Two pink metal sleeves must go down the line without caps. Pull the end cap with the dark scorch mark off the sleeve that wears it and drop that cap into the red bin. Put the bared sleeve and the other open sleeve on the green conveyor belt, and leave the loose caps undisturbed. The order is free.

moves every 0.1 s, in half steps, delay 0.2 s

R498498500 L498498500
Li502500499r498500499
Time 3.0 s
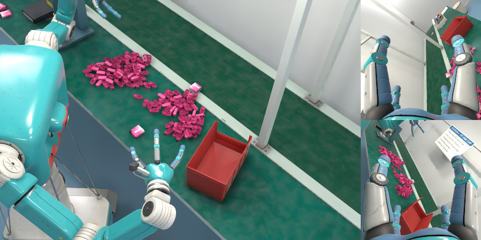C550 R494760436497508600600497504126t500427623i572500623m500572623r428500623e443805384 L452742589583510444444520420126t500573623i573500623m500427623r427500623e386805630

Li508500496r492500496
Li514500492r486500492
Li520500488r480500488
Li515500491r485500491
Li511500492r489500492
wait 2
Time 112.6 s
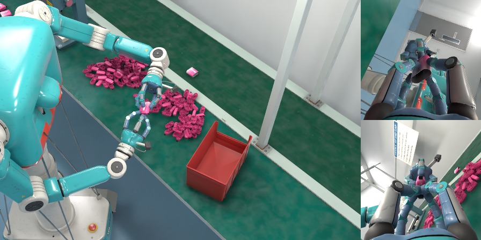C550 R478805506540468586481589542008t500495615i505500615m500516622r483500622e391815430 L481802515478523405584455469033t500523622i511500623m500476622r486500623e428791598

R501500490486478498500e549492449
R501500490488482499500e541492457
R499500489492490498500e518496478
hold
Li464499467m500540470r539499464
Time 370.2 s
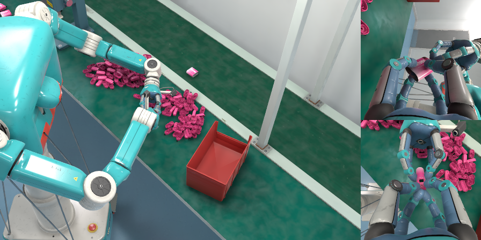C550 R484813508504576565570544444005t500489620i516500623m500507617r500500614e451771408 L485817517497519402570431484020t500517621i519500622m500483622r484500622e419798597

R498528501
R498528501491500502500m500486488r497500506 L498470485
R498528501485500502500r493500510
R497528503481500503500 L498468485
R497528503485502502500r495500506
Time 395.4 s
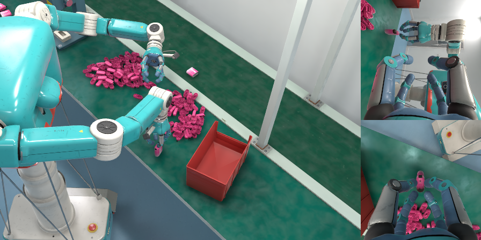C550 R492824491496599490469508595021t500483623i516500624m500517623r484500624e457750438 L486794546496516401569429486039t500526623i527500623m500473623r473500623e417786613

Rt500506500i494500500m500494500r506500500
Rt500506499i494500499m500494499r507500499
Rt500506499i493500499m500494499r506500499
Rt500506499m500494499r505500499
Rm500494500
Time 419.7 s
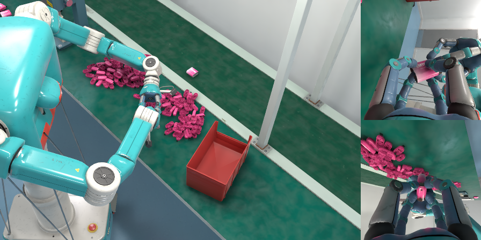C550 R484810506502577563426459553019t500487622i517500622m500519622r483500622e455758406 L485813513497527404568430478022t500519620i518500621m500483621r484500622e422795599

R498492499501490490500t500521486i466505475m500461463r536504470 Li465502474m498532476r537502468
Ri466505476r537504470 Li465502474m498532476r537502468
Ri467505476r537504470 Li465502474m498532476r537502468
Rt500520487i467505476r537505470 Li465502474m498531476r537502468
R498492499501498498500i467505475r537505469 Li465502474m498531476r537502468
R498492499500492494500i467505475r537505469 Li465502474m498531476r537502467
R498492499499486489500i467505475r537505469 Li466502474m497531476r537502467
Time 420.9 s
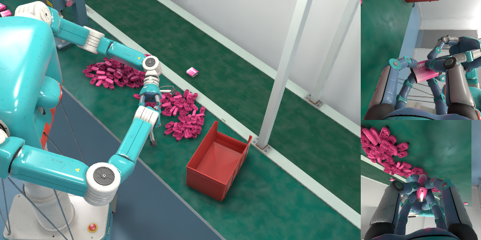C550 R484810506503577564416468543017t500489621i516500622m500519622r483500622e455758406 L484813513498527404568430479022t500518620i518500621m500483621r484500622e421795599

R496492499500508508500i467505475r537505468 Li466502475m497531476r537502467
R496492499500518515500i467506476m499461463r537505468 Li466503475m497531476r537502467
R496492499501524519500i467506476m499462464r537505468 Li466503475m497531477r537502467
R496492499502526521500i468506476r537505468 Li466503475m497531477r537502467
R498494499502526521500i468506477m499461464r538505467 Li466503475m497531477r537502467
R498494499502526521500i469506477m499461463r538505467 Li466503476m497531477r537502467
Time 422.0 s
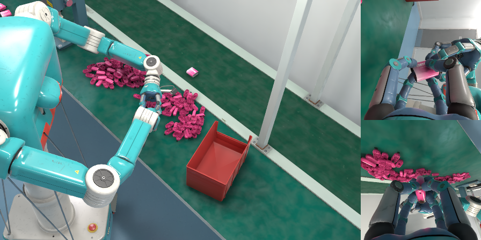C550 R483810506501577564448446566018t500488621i510500620m500519622r483500622e455760406 L485813514497526404569430479023t500520620i518500622m500483621r484500622e422795599

Rt499518488i478507483m498461463r538505467 Li466503476m497530478r537503468
R500492500500500500500t499518488i478507484m498461463r538505467 Li466503476m496530478r537503468
R502492501500492492500t499518489i478507484m498461463r538505468e504490501 Li466503475m496530478r537503467
R503492503501480482500t499518489i478507485m498461463r538505468 L496502499t499477485i466503475m496530478r537503467
R503494503500474477500t499517489i478507485m498461463r538505468 Li466504475m496530478r537503467
R501496502500476477500t499517490i478507485m498461463r537506468 L495502497t499477486i467504476m496530478r537503467
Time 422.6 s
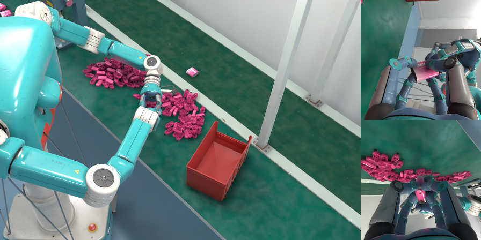C550 R484810506502577564446447566018t500488621i510500620m500519622r483500622e455759406 L485813514496526404569431479023t500520620i518500622m500483621r484500622e422795599

R501494502500484485500t499516490i479507485m497461463r538506467 Lt499478486i467504476m496530478r537503467
R499494502t499515490i479507485m497461463r538506467 Li467504476m496530478r537503467
Rt499515490i479507485m497461463r538506467 Li467504476m496530478r537503467
Rt499515491i479508486m497461463r538506467 Lt499478487i467504476m496530478r537503467
Rt499511493i484503490m498467474r532502476 Lt499478487i467504476m496530478r537503467
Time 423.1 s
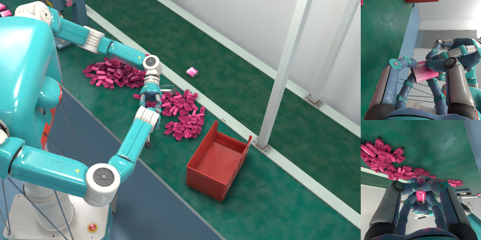C550 R484810506502577564430456555016t500490621i510500620m500519621r483500622e455759406 L485813514498527404568430479022t500519620i518500622m500483621r484500622e421795599

Rt500504498i494502497m499487494r512502494 Li467504476m496530478r537503467
Rt500499500i501500500m500501500r499500500 Li467504476m496530478r537503467
Rt500498500i502500500m500502500r498500500 Lt499478487i467504477m496530479r537503467
Rt500497500i502500500m500504500r497500500 Lt499478487i467504477m496530479r537503467
Rt500497500i503500500m500504500r496500500 Lt499478487i467504477m496530479r537503467
Rt500487501i512500501m500511501r490500500 Lt499478487i467504477m496530479r537503467
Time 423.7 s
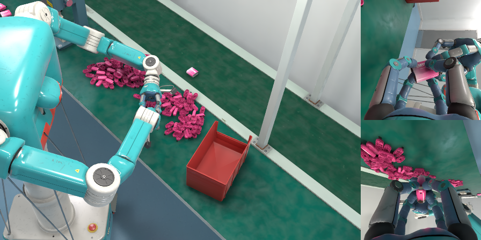C550 R484810506502577564430456555021t500487622i513500621m500521622r480500623e455759406 L485813514498527404568430479022t500519620i518500622m500483621r484500622e421795599

Rt500484501i514500501m500512501r492500500 Lt499478487i467504477m496530479r537503467
Rt500489501i515500501r495500500 Lt499480488i470504480m495527481r535504470
Ri507500501m500502501 Lt499486493i478505488m495519489r529505479
Ri501500501 Lt499486493i478505488m495519489r529505479
Rt500501500m500499501 Lt499483491i478505488m495519489r529505479
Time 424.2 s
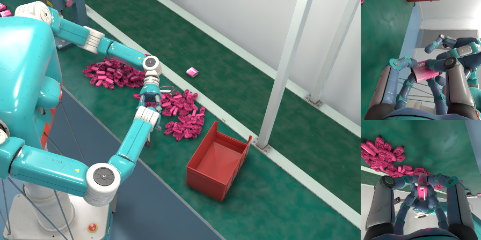C550 R484810506502577564429456555047t500472623i529500623m500532622r472500623e455759406 L484814513497527404568430478022t500519620i518500622m500483621r484500622e421795599

Lt499483491i478505488m495519489r531504476
R498490493 Lt499483491i478505488m495519489r531504476
R497482487 Lt499483491i478505488m494519489r530505477
R498478485m500499500 Lt499483491i478505488m494519490r531505476
R497478487m500497500 Lt499482490i478506488m494519489r531505475
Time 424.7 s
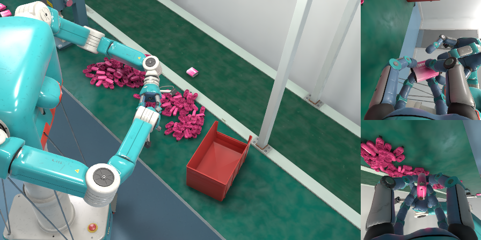C550 R484809505502577564429456555045t500473623i528500623m500531623r472500623e455759405 L485814513497527404568430478023t500519620i519500622m500483621r484500622e421795599

R499478487 Lt499482490i478506488m494518489r531505475
R499480487 Lt499482490i478506488m494519489r531505476
R498488491 Lt499482490i478506488m494518489r531505476
Lt499482490i478506488m494518489r531505476
R498496499 Lt499482490i478506488m494518489r531505476
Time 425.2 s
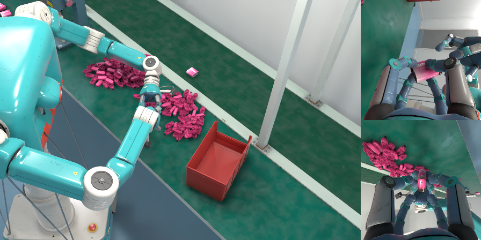C550 R484804501502577564429456555042t500473623i528500623m500528623r472500623e455756401 L485814513497528404568430478023t500519620i519500622m500483621r484500622e421795599

Lt499482490i478506488m494518489r531505476
R499494498t500504501i495500500m500496500r503500501 Lt499482490i479506488m494518489r531505476
R498480485m500495500r504500501 Lt499482490i479506488m494518490r531505476
R498464470t500505500i494500500m500495500 Lt499482490i479506488m494518490r531505476
R506462454497502510500t500506500i494500500m500495500r506500500 Lt499482490i479506489m494518490r531505476
R517474445495506519500t500506500i494500500m500495500r506500500 L498496499501500498500t499482490i479506489m494518490r531505476
R526496449493508525500t500506500i494500500m500495500r506500500 L500494500502502492500t499482490i479506489m494518490r531505476
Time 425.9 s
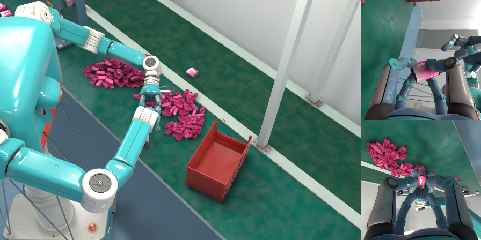C550 R484802499502577564429456555036t500476624i524500623m500525623r474500624e455754398 L485814514497527404568430478023t500519620i519500622m500483621r484500622e421795599

R530516456492510531500t500506500i494500500m500494500r506500500 L500494500503504482500t499482490i479506489m494518490r531505476
R531526461493510533500t500506500i494500500m500494500r506500500 L500494500505506474500t499482490i479507489m494518490r531505476
R533526461494510531500t500506500i494500500m500494500r506500500 L500494500506506469500t499482490i479507489m494517490r531505476
R532524465492508529500t500506499i494500499m500494499r506500499 L501492498505508466500t499482490i479507489m494517490r531506476
R527522468493508527500t500506499i494500499m500494499r507500499 L500492500506508464500t499482490i479507489m493517491r531506476
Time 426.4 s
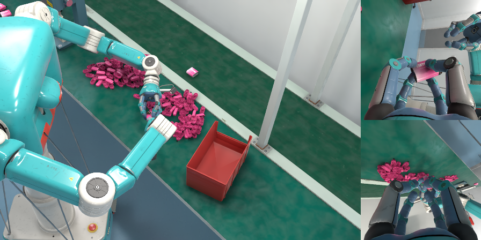C550 R491802484487579559447444563018t500486624i516500624m500517624r483500624e454754396 L485813513498530405559423475023t500519620i519500622m500483621r484500622e422795599

R521518475494506521500t500506500i494500500m500494500r506500500e509500529 L500492500506508464500t499482490i479507489m493517491r531506476
R513512483496504515500i495500500r505500500 L500494500506508464500t499482490i479507489m493517491r531506476
R506502491t500505500i495500500m500495500r505500500 L500492500506508464500t499481489i479507489m493517490r531506476
R501498498498502501500i494500499m500494499r507500499 L500492500507508465500t499481489i480507489m493517490r531506476
Rt500505498i493500497m500495498r506500497 L501492498507508465500t499481489i480507489m493517490r531506476
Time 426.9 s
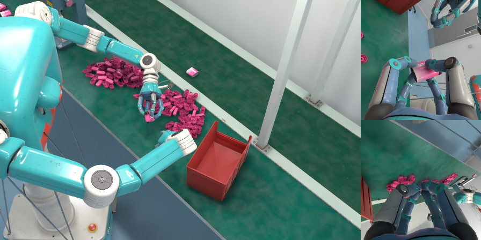C550 R498808476472578556465437569003t500493624i509500624m500509624r490500624e456755403 L485813513502535406528410467023t500519620i519500622m500483621r484500622e421795600

R498496499500500500500t500515491i479500487m500481488r520500487 L501494498507510465500t499482490i480507489m493517491r530506477
Rt500525481i466500471m500468473r533500472 L501494498507510465500t499482490i480507489m493517491r530506477
Rt500531473i459500458m500462461r539500460 L499494496507510465500t499482489i480507489m493517490r531506476
Ri460500459 L499494496507510465500t499481490i480507490m493517491r531506476
Rm500464463 L499494496507510467500t499481490i480507490m493517491r531506476
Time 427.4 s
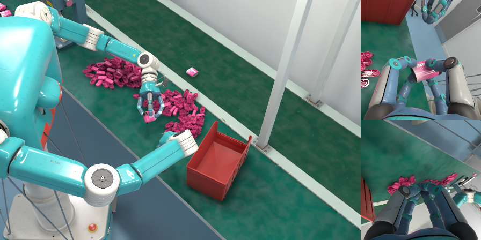C550 R498808476472578556466437570000t500495624i506500624m500505623r493500623e456755403 L486812513507540409494409459023t500519620i519500622m500483621r484500622e421794601

L499496496509510467500t499482490i480507489m493517491r530506477
L501496496509512465500t499482490i480507489m493517491r530506477
L501494496509512465500t499482490i480508490m493516491r531506476e499502496
L500494494509512465500t499481490i480508490m493516491r531506476
L498496493511512466500t499481490i480508490m493516491r531506476
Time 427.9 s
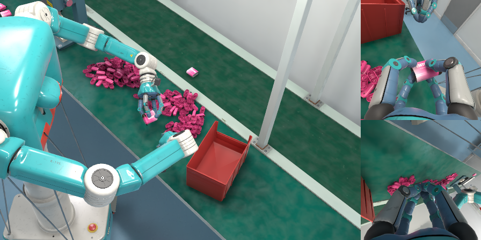C550 R498808476472578556466437570000t500496623i506500624m500505622r494500623e456755403 L486812512512544411460420455023t500519620i519500622m500483621r484500622e421794601

L500496494511512468500t499482490i480508490m493516491r530506477
L500496494511512468500t499482490i480508490m493516491r530506477
L500496492511512466500t499482489i480508489m492516491r531506476
L500498492511512466500t499481489i480508489m492516491r531506475
L500500492513512468500t499482489i480508489m492516491r531507476
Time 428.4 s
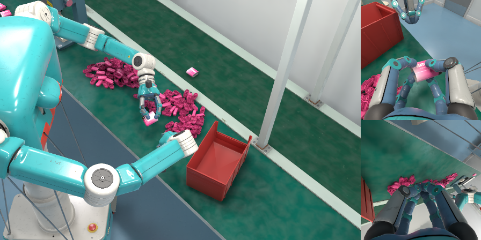C550 R498808476472578556466437570000t500496623i506500624m500505622r494500623e456755404 L487812510517548414433442454023t500519620i519500622m500483621r484500622e421794601

L500502492513514468500t499483490i481508489m492516491r530507477
L500502492513514468500t499483490i481508490m492516491r530507477
L498506491513514468500t499482490i481508490m492516491r530507476
L499506489513514468500t499481489i481508490m492516491r531507475
L499508489513514468500t499482490i481508491m492516492r531507476
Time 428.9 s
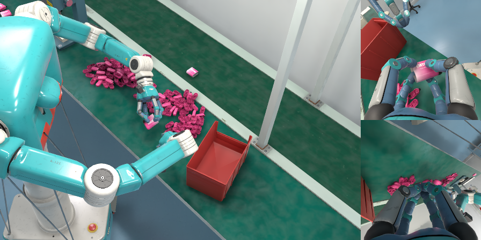C550 R498808476472578556466437570000t500496623i506500624m500505622r494500623e456755404 L488813508522552418413472459023t500519620i519500622m500483621r484500622e423793601

L499510487514514471500t499482490i481508490m492516491r530507476
L499514487515516469500t499482490i481508490m492516491r530507476
L501516488517516469500t499482490i481508490m492515491r531507476
L499518487516516471500t499482490i481509490m492515491r531507475
L500518485516516471500t499482490i481509490m492515492r531507476
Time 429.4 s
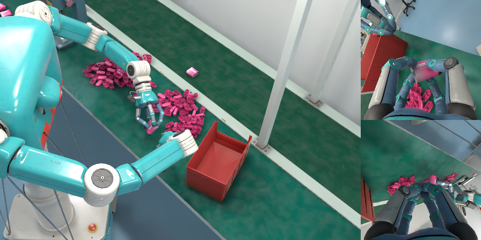C550 R498808476472578556466437570000t500496623i506500624m500505622r494500623e456755404 L488817505527555421405504470023t500519620i519500622m500483621r484500622e424792600

L500518485516516471500t499482490i481509490m492515492r530507476
L499518487516516471500t499482490i481509490m492515492r530507476
L499518487517516469500t499482490i481509491m492515492r530507476e503508488
L499518487516516471500t499482490i481509491m492515492r531507476
L497518487516516473500t499482490i482509491m492515492r531507476
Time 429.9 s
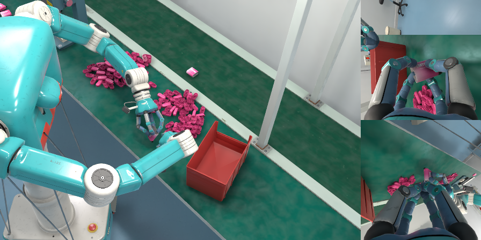C550 R498808476472578556466437570000t500496623i506500624m500505622r494500623e456755404 L488823501531559426407534488023t500519620i519500622m500483621r484500622e426792598

L499514487514514473500t499482490i482509491m492515492r531507476
L499512489510510478500t499482490i482509491m491515492r531507476
L500508494508508486500t499482490i482509491m491515492r531507476
L499504498t499482490i482509491m491515492r531507476
Lt499482490i482509491m491515492r531507476
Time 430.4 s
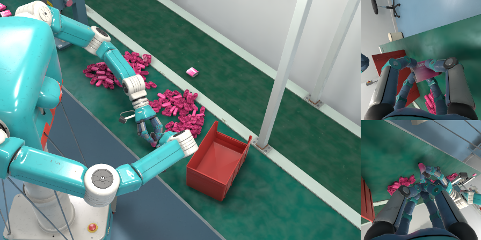C550 R498808476472578556466437570000t500496623i506500624m500505622r494500623e456755403 L489828498537560429418557506023t500519620i519500622m500483621r484500622e427794595

L498496499501500498500t499482490i482509491m491515492r531507476
Lt499482490i482509491m491515492r531507476
Lt499482490i482510491m491514492r531507476
Lt499482490i482510491m491514492r531507476
L498502501t499482490i482510491m491514492r531507476
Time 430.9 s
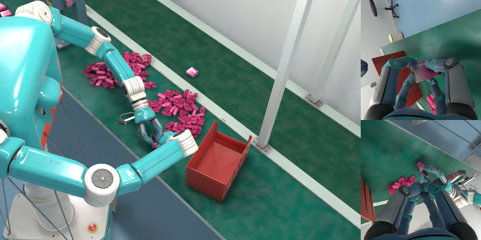C550 R498808476472578556466437570000t500496623i506500624m500505622r494500623e456755403 L489829497538561430420560509023t500519620i519500622m500483621r484500622e427794595

L498508501t499482490i482510491m491515492r530507476
L498508499t499482490i482510491m491515492r530507476
L498508499t499482490i482510491m491514492r530507476
Lt499482490i482510491m491514492r531507476
Lt499482490i482510491m491514492r531507476
Lt499482490i482510491m491514492r530507476
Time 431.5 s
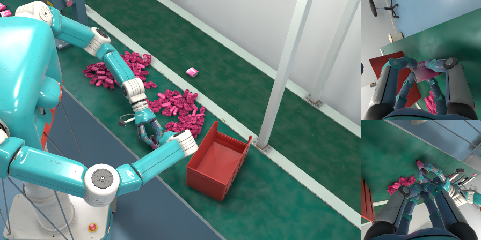C550 R498808476472578556466437570000t500496623i506500624m500505622r494500623e456755403 L489832498538561430420560509023t500519620i519500622m500483621r484500622e427794594

Lt499482490i482510491m491514492r530507476
Lt499482490i482510491m491514492r530507476
L500498500t499482490i482510491m491514493r530507476
L500500500t499482490i482510491m491514493r530507476
L498500499t499482490i482510491m490514493r531507476
Lt499482490i482510491m491514492r531507476
Lt499482490i483510491m491514492r530507476
Lt499482490i483510491m491514492r530507476
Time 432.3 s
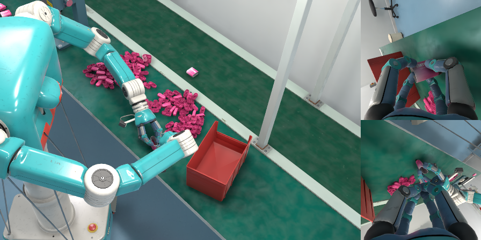C550 R498808476472578556466437570000t500496623i506500624m500505622r494500623e456755403 L489832498538561430420560509023t500519620i519500622m500482621r484500622e427795594

Lt499482490i483510491m491514493r530507476
L498498499t499482490i483510491m491514493r531507476
L498500499t499482490i483510491m491514492r530507476
Lt499482490i483510491m491514492r530507476
Lt499482490i483510491m491514492r530507476
Lt499482490i483510492m491514493r530507476
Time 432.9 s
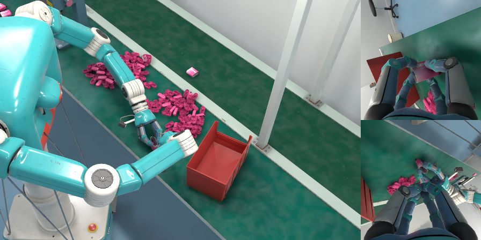C550 R498808476472578556466437570000t500496623i506500624m500505622r494500623e456755403 L489833497538561430420560509023t500519620i519500621m500482621r484500622e427795594

Lt499482490i483510492m491514493r530507476
Lt499482490i483510492m491514493r530507476
L500500500t499482490i483510491m491514492r530507476
Lt499482490i483510491m491514492r530507476
L498500499t499483491i483510492m491514493r530507478
Lt499480488i479509489m491518490r533507473
Lt499481489i481509490m491516491r531507475
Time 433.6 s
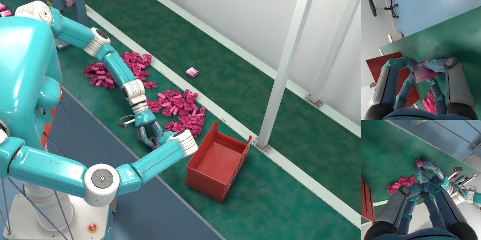C550 R498808476472578556466437570000t500496623i506500624m500505622r494500623e456755403 L489833497538560430420560509023t500519620i519500621m500483621r484500622e427795594

Lt499480488i477509487m491520489r534507472
Lt499477485i471508482m492525484r537506466
L498502501t499477485i472508482m492525484r537506466
L498504501t499478486i472508483m492525484r537506466
Lt499478486i472509483m492525484r537506466
L498504499t499478486i472509483m491525484r537506466
Lt499478486i472509483m491525484r537506466
Lt499478486i472509483m491525484r537506466
